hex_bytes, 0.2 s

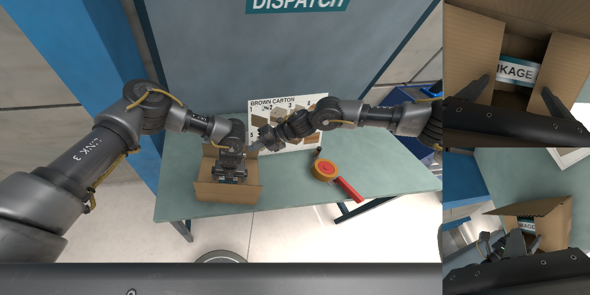R 121 521 409, -69 72 7, 72 69 -4, 0. L 33 633 333, 0 100 9, 100 0 -9, 110. Base. Head 0 52. Camera 1588, 0 78 62, 100 0 0

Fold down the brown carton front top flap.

9F272F8CB71C8B36FFFF0800802804800800800000800800800800800
